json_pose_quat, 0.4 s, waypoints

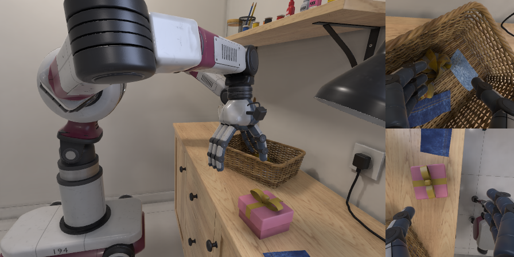R 518 -395 174, 2 -17 -98, -99 -14 0, 119, tips 0 -69 145, 23 68 146, 0 67 146, -23 68 147. L 728 -131 90, 42 -35 -84, -23 -93 27, 74, tips 0 46 145, 23 -46 147, 0 -45 147, -23 -46 147. Camera 289 -844 391, 22 93 -28, 98 -22 3
{"right": {"position": [0.518, -0.395, 0.174], "rotation": [0.057, 0.751, -0.654, 0.066], "gripper": 0.119, "thumb": [0.000, -0.069, 0.145], "index": [0.023, 0.068, 0.146], "middle": [0.000, 0.067, 0.146], "ring": [-0.023, 0.068, 0.147]}, "left": {"position": [0.728, -0.131, 0.090], "rotation": [0.162, 0.955, -0.079, 0.234], "gripper": 0.074, "thumb": [0.000, 0.046, 0.145], "index": [0.023, -0.046, 0.147], "middle": [0.000, -0.045, 0.147], "ring": [-0.023, -0.046, 0.147]}}

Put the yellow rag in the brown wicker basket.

{"right": {"position": [0.517, -0.395, 0.174], "ring": [-0.023, 0.067, 0.147]}, "left": {"position": [0.710, -0.108, 0.159], "gripper": 0.099, "thumb": [0.000, 0.059, 0.145], "index": [0.023, -0.057, 0.147], "middle": [0.000, -0.057, 0.147], "ring": [-0.023, -0.057, 0.147]}}
